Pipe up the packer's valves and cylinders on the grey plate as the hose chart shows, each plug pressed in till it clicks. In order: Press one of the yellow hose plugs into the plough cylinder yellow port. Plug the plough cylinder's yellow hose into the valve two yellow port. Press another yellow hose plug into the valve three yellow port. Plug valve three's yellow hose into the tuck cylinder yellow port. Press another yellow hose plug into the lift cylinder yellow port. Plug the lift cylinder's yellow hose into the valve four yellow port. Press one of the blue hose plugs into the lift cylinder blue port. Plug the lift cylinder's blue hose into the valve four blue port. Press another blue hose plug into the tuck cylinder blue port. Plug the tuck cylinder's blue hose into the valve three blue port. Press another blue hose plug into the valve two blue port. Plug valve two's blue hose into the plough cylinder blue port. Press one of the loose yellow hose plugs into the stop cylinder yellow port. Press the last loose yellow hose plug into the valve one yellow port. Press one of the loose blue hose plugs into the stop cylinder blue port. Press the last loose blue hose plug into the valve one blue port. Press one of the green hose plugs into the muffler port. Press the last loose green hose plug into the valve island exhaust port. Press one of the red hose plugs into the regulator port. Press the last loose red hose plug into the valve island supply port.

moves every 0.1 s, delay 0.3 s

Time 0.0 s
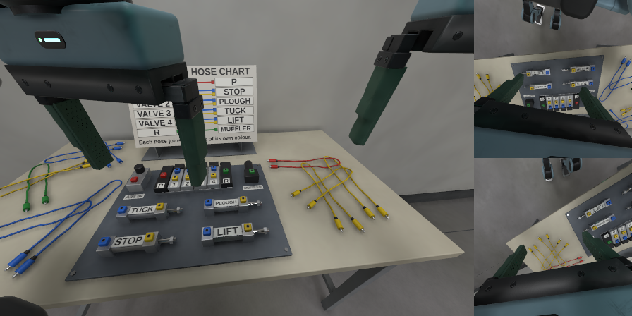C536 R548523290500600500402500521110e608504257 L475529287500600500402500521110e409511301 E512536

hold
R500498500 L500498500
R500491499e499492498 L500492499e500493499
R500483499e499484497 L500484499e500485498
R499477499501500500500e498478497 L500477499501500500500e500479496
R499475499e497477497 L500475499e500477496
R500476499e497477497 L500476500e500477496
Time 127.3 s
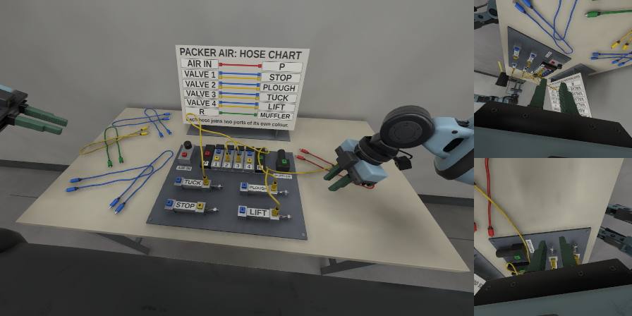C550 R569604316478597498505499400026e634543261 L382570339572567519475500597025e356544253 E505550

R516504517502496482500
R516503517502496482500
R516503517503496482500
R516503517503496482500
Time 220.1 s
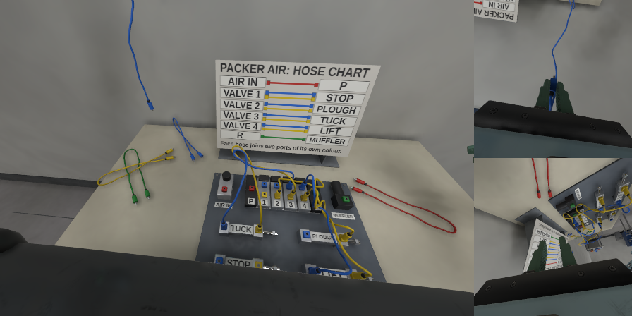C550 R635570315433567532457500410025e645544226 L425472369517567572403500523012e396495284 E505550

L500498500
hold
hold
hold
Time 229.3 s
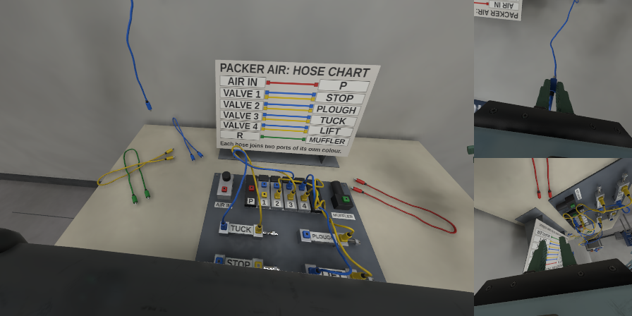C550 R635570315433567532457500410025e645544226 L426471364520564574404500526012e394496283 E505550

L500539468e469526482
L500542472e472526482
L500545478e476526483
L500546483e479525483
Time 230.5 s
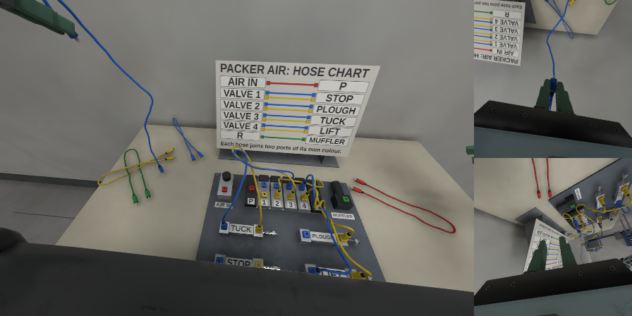C550 R635571315433567532457500410025e645544226 L426518341520564574404500527012e362525263 E505550

L500511500
L500509500
L500505500
hold
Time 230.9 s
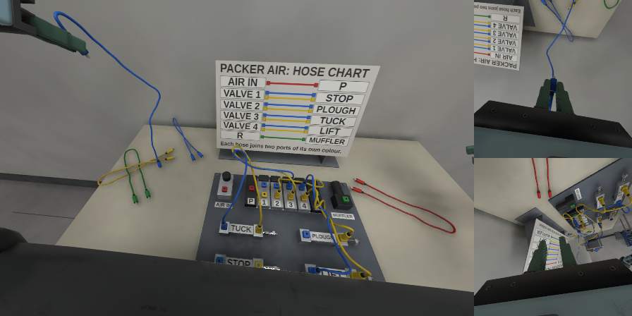C550 R635571315433567532457500410025e645544226 L426524341521564574404500527012e361529261 E505550

hold
hold
hold
hold
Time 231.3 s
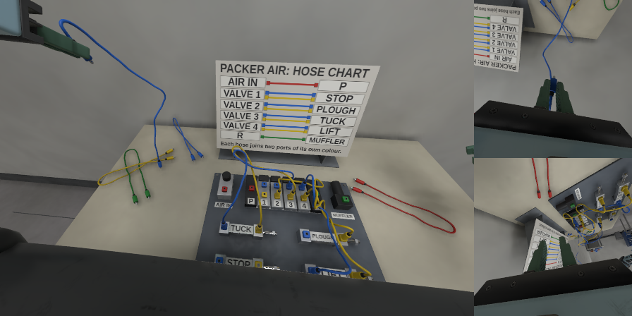C550 R635571315433567532457500410025e645544226 L426526341521564574404500527012e360530261 E505550

hold
L508504499500503501500
L518510498499506501500
L528515496499510502500
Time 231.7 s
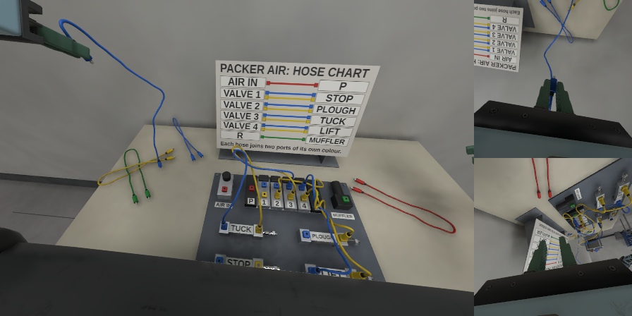C550 R635571315433567532457500410025e645544226 L426526341521564574404500527012e360530261 E505550

L535518495500513502500
L538520494499516502500e505499510
L538520494499518503500e506497511
L536518494499519503500
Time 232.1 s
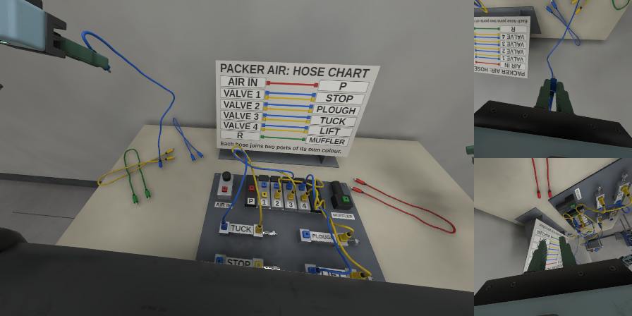C550 R635571315433567532457500410025e645544226 L435531340527565571407498537012e361530263 E505550

L534518494499519503500
L533518493499519503500
L531516493499519503500
L529516494499518503500
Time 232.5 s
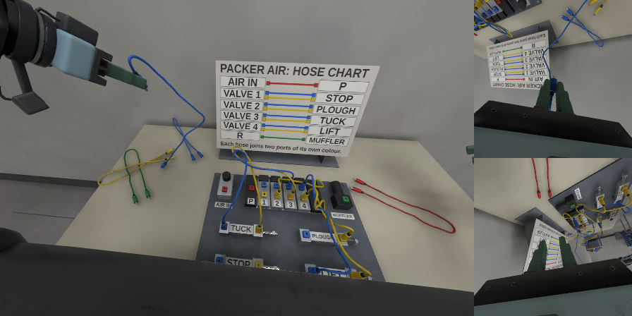C550 R635571315433567532457500410025e645544226 L451540337542568560421495561012e364529268 E505550

L529516494499518502500
L528515494499519502500e511501516
L526515495499519503500
L526516495499518503500
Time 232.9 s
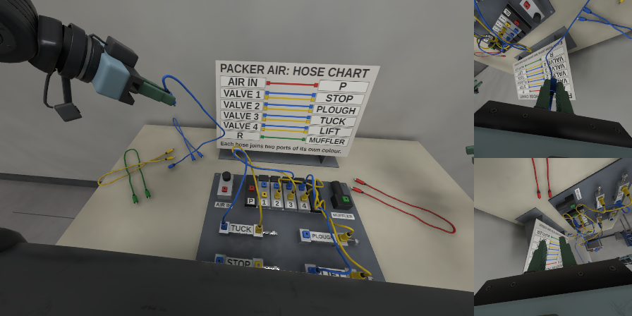C550 R635571315433567532457500410025e645544226 L467548334555571543444493583012e370531278 E505550

L525517494499518503500
L524517494499518503500
L523518494499518503500
L522519494499519503500
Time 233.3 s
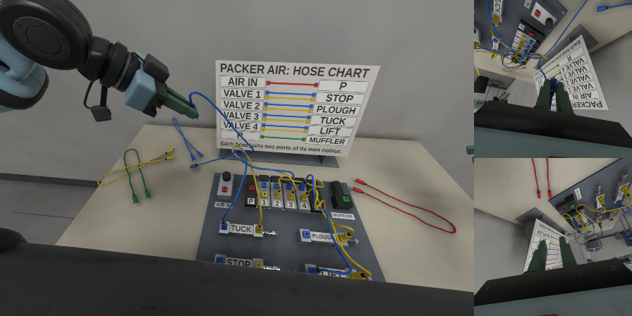C550 R635570315433567532457500410025e645544226 L477554332561574528467492594012e374531284 E505550

L522519495499519503500e520506518
L521520495500518503500e521505517
L521520494500518503500
L521521494499518503500
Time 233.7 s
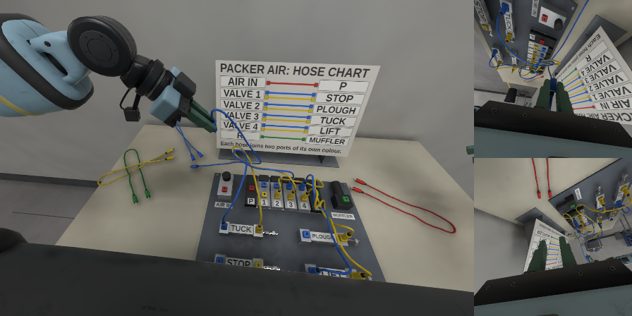C550 R635570315433567532457500410025e645544226 L487562329563577508496493600012e382535292 E505550

L522521495499518503500
L524521496499518503500
L525520498499518503500
L526520501499519503500
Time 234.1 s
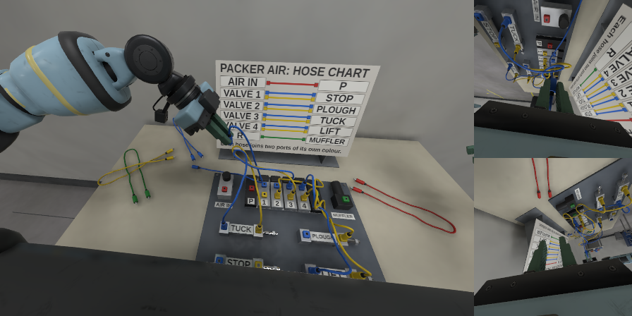C550 R635570315433567532457500410025e645544226 L496571327559580490524494597012e393538300 E505550

L528519504500518503500e546506516
L531519508500518503500e551504514
L533519511500518503500
L534525507499518503500
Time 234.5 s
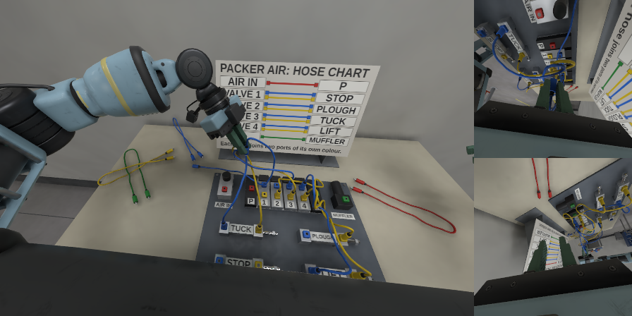C550 R635570315433567532457500410025e645544226 L508580327550582473551498586012e409543308 E505550

L534531502500516503500
L528534495500510502500
L521534490e523514497
L513530489501500500500
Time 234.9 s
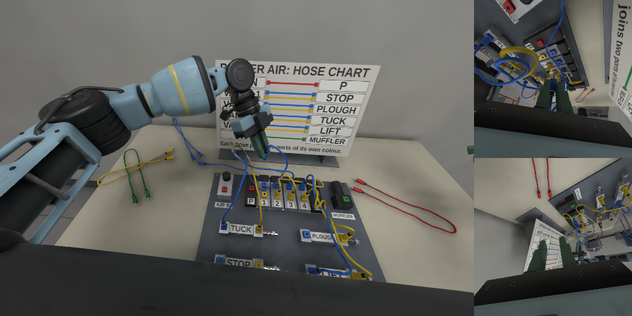C550 R635570315433567532457500410025e645544226 L522590330537584459572502569012e433546312 E505550

L509524489501500500500
L507519490
L506514492
L504510495
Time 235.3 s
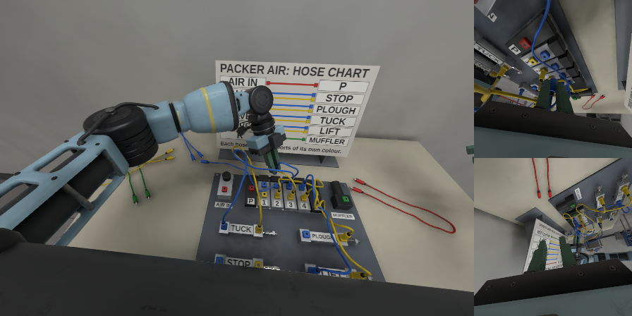C550 R635570315433567532457500410025e645544226 L531604326533584458576503564012e445553312 E505550

L502507497
L501503499
hold
L500500500
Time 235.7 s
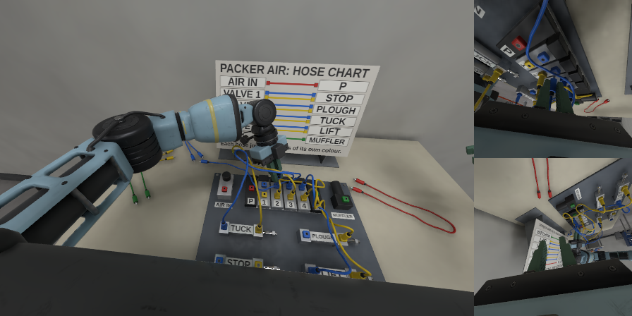C550 R635571315433567532457500410025e645544226 L533610323533584458577503564012e447557311 E505550

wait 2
L500501500499500498500
L501502499499500497500
L501503499
L501503500500500499500
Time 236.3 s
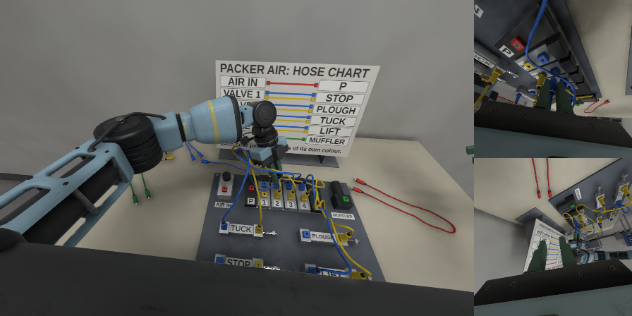C550 R635570315433567532457500410025e645544226 L533610323533584458577503564012e447558311 E505550

L500504500
L500506500
L500509500
L499510500
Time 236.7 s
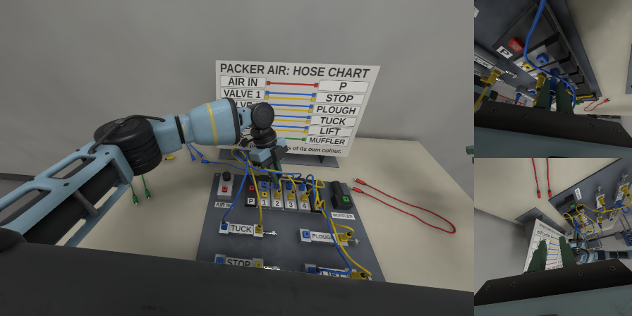C550 R635570315433567532457500410025e645544226 L533612323535583457577501564012e446559311 E505550

L499512500
L499514500
L499514500
hold
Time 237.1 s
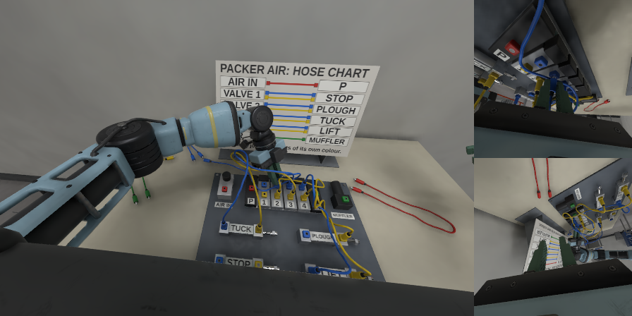C550 R635570315433567532457500410025e645544226 L534614323536582457576500564012e446561310 E505550

L500507500
L500503500
L500501500
L500500500e499495501
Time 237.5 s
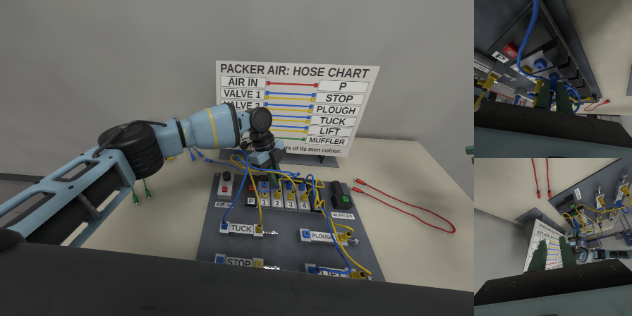C550 R635571315433567532457500410025e645544226 L534615323537582456577500564012e446562310 E505550

L500499500
hold
hold
L499508500
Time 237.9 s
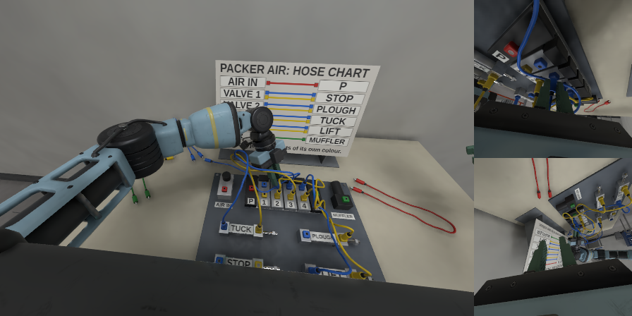C550 R635570315433567532457500409025e645544226 L534614323536583457577501564012e446560310 E505550

L499514500
L499515500
L499513500
L499508500
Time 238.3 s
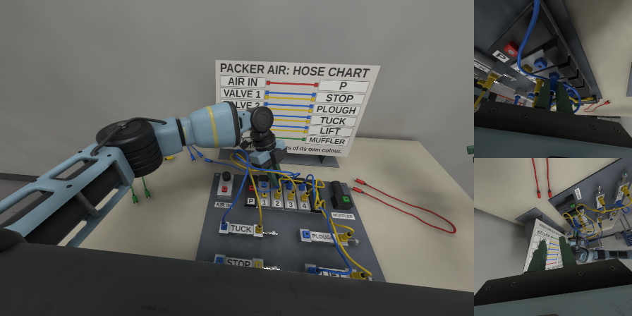C550 R635570315433567532457500409025e645544226 L534614323536582457577500564012e446560310 E505550

L499502500501500502516
L499501500
hold
hold
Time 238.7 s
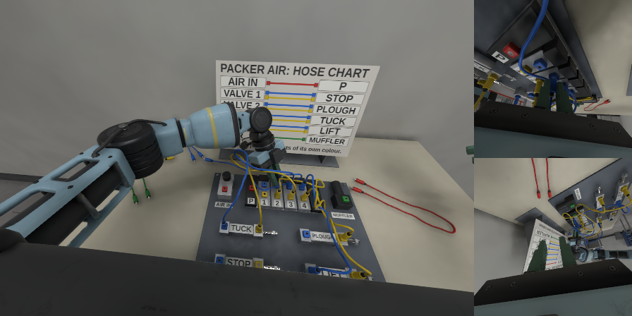C550 R635570315433567532457500410025e645544226 L534614323537582456577500564012e446561310 E505550

L500498500
L497492504
L493484509
L489475514e494484503
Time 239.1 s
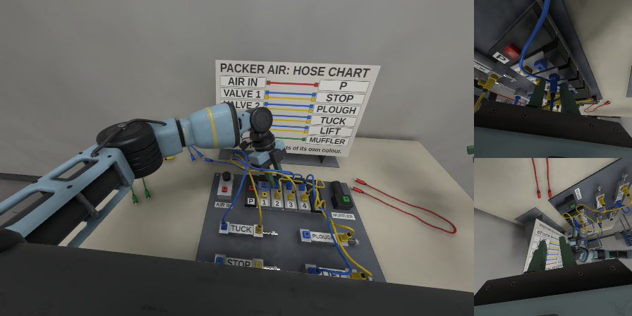C550 R635570315433567532457500409025e645544226 L533615323536583456577501564028e446561310 E505550

L485468517501500500500e493479505
L480465521503500502500e490476504
L475467523505499504500
L470475523508498508500
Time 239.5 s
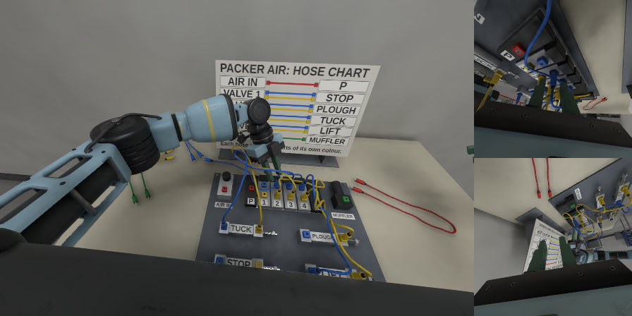C550 R635570315433567532457500410025e645544226 L530608326536583457577501564028e444557311 E505550

L466487521512497511497
L466496518514497512507
L468501515514497512500e481481499
L470504513513496513500e486482499
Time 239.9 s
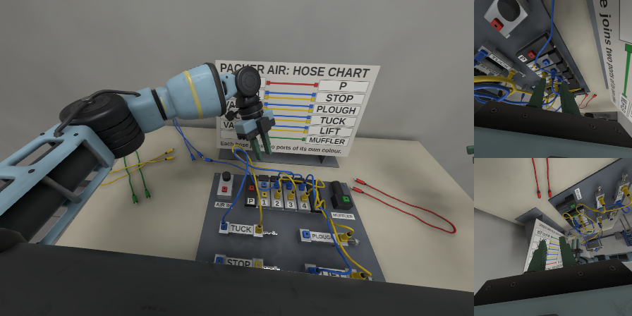C550 R635570315433567532457500410025e645544226 L520594336531588464576500566028e439547312 E505550

L471504513513496513500e490484499
L471503513513497513500
L473502513513497513500
L472504512512497513500
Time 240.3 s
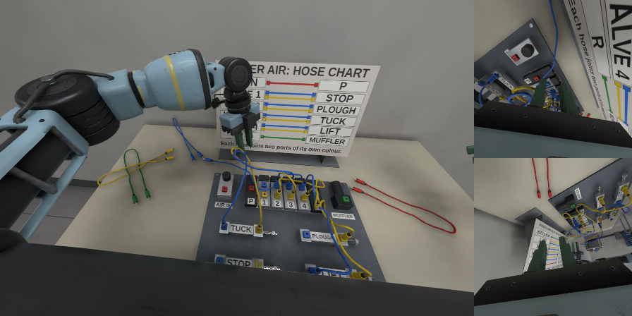C550 R635570315433567532457500410025e645544226 L505594343515598485572500570025e431539312 E505550

L472503512512497513500
L472503512512496514500
L472504512513496514500e501489499
L473507511512497514500e502491499
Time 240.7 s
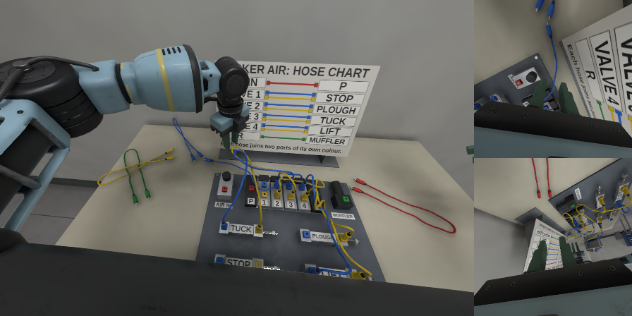C550 R635570315433567532457500410025e645544226 L493595348496600504568500573025e427533311 E505550

L474510511511497514500
L476517511512497514500
L479523509511497514500
L484526507510497513500
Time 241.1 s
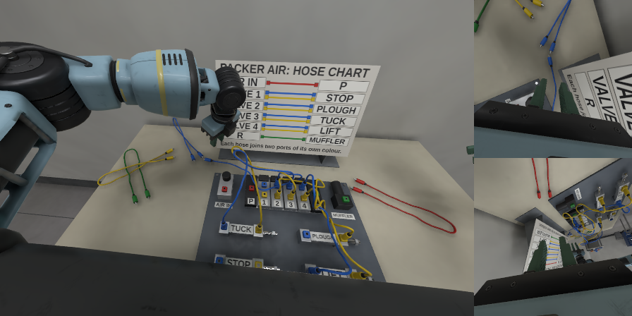C550 R635570315433567532457500410025e645544226 L481597354474594522564500577025e426529311 E505550

L488527505509497512500
L492526503506498508500
L494524502503499504500e508511501
L497519501501500502500
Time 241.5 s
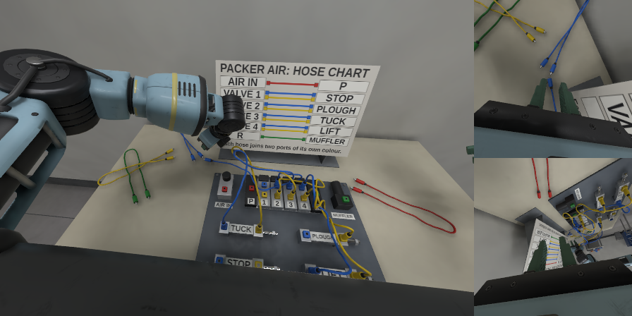C550 R635570315433567532457500410025e645544226 L471607358454582535560500580025e430533312 E505550

L500512500
L500506499
L500502500
hold
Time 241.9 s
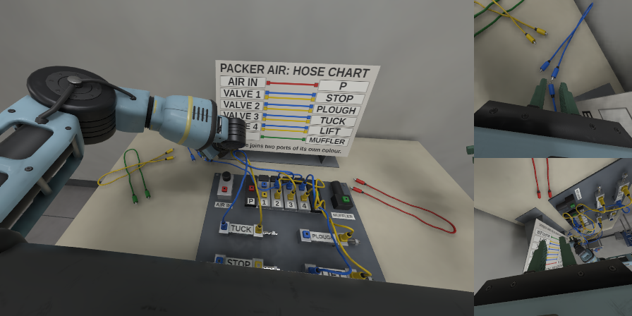C550 R635570315433567532457500410025e645544226 L469617359447576538559500581025e435539312 E505550

hold
L500504501500498500500
L501510502500497500500
L501518502500495500500
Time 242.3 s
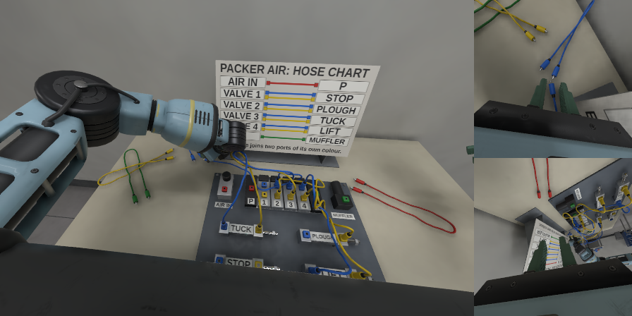C550 R635570315433567532457500410025e645544226 L469618359447576538559500581025e435540313 E505550

L500522503500493500500
L500519502500495500500
L501513501
L499512501
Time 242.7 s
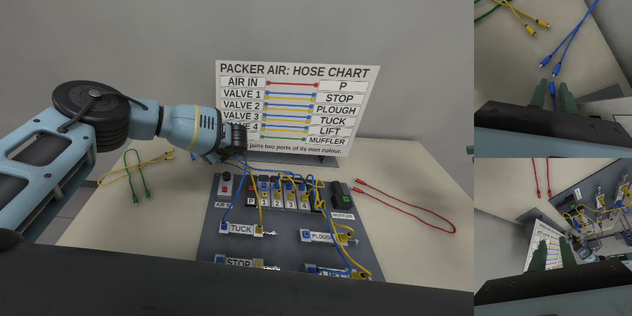C550 R635570315433567532457500410025e645544226 L469624360445576535554500584025e437543313 E505550

L498511502498500501474
hold
L497507502
hold
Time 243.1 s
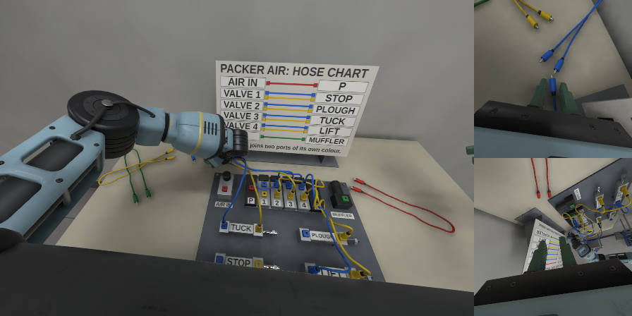C550 R635570315433567532457500410025e645544227 L469628360445576536552497585024e439548313 E505550

hold
hold
L499497499
L500489497
L504490494
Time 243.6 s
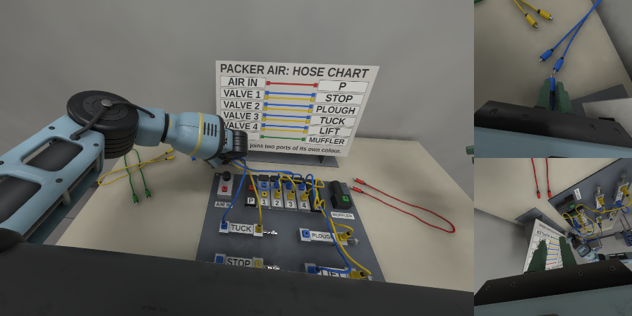C550 R635570315433567532457500410025e645544227 L470628360445575537552496585012e439548313 E505550

L505498490
L504506492
L501509497500500500515
L500507500500500500513
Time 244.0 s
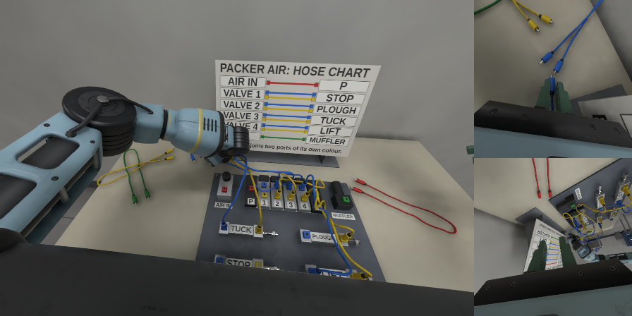C550 R635570315433567532457500409025e645544226 L470625358444576534551500586012e439546312 E505550

hold
hold
L500499499
L500493500e502492501
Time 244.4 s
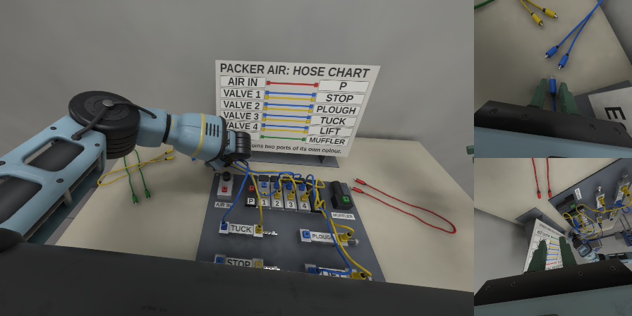C550 R635570315433567532457500410025e645544226 L471628356444576534551500586025e440548312 E505550

L499487501
L500483501
L499482501
L499486501
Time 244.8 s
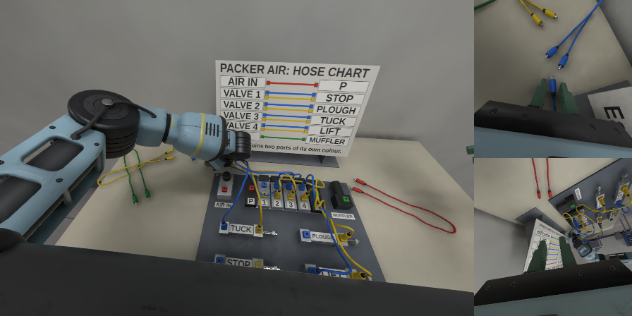C550 R635570315433567532457500410025e645544226 L471625356444576534551500586025e439545312 E505550

L499491501
L500496501
L500499500
L500500500
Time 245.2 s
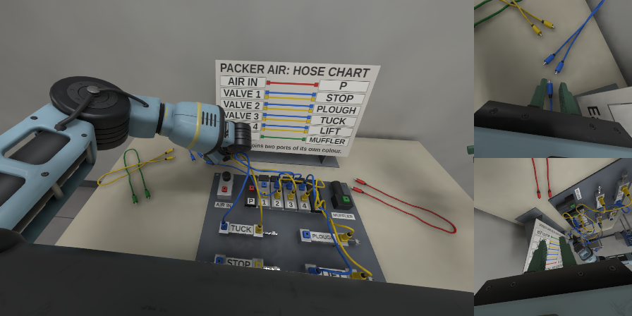C550 R635570315433567532457500410025e645544226 L471619357444576534551499586025e438542313 E505550

hold
L500501500
L500505500
L500510499
L500518499500501500500
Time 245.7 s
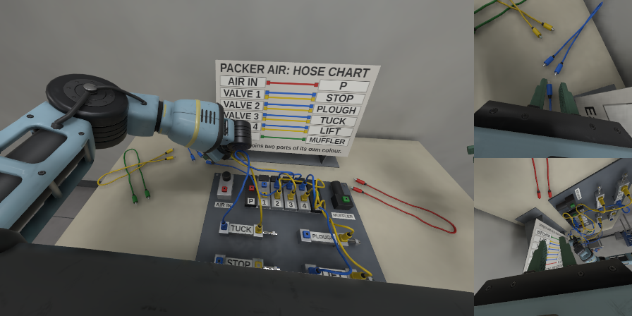C550 R635570315433567532457500410025e645544226 L471618357444576534551500586025e438541313 E505550

L500523499
L500520500
L501513500
L501507500
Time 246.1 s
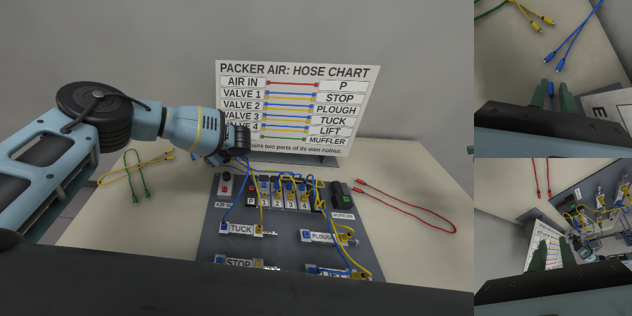C550 R635570315433567532457500410025e645544226 L471624356444576534552500585025e438544313 E505550

L500504500
hold
hold
L500501500500501500475
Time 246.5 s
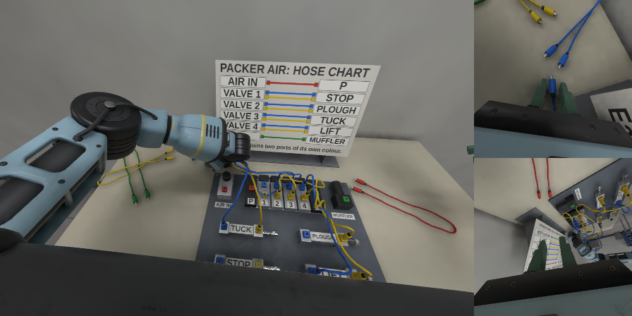C550 R635570315433567532457500410025e645544226 L471629356444576534552500585025e440548312 E505550

hold
L500501500500500500500
hold
hold
hold
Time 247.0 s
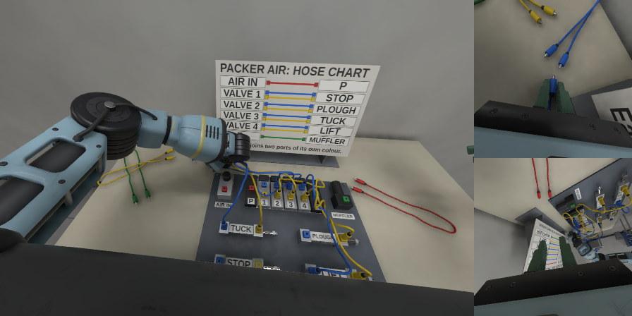C550 R635570315433567532457500410025e645544226 L471629356444576535553500585013e440548313 E505550

L500492501
L500481501e498486501
L500469500e494476500
L500461499
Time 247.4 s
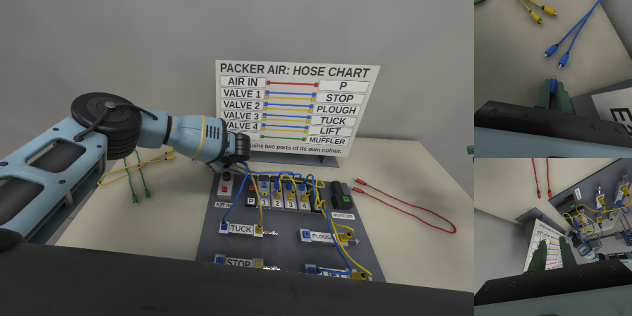C550 R635570315433567532457500410025e645544226 L471629356444575534552500585012e440548312 E505550

L500454500
L500451500
L501454500
L501459501e496475496
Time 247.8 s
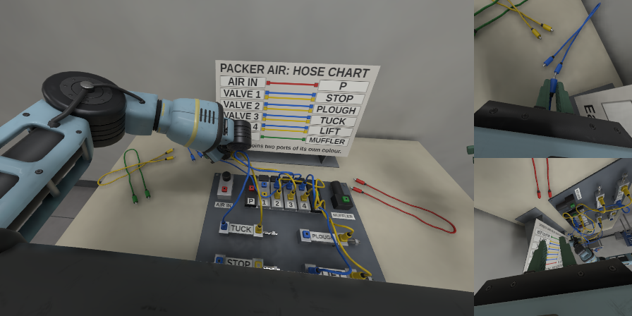C550 R635570315433567532457500410025e645544226 L471615356444576535553500585012e437540313 E505550

L500467501e497479496
L500474500e497486497
L499482500e498491498
L499489500e499492498
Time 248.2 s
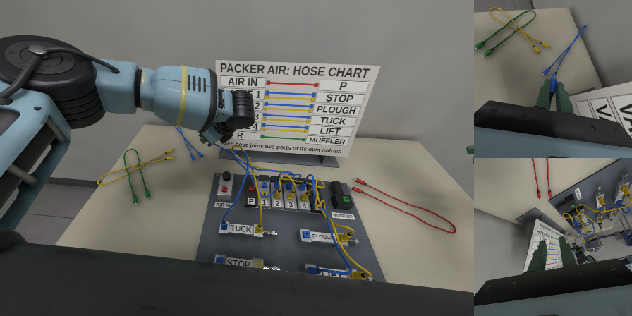C550 R635570315433567532457500410025e645544226 L471595357444576535553500585012e434528311 E505550

L500495500
hold
hold
hold
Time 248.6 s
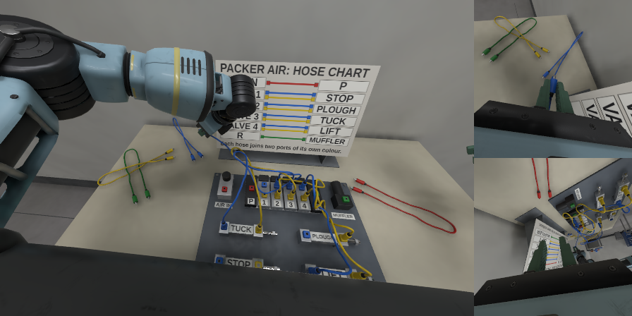C550 R635570315433567532457500410025e645544226 L471588356444576535553500585012e433523310 E505550

L499500501
L499500502 B498499500
L498500504 B497497500
L497500504 B495496500
L496500506 B494495500
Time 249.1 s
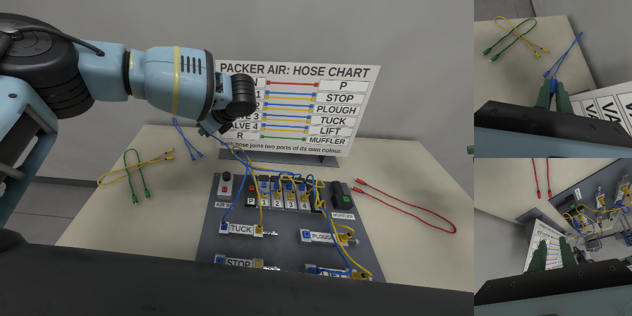C550 R635570315433567532457500410025e645544226 L471588357444575535553500585012e433523310 E505550

L494500508 B492494500
L493500510 B491493500
L493500510 B490492500
L493499511 B489492500
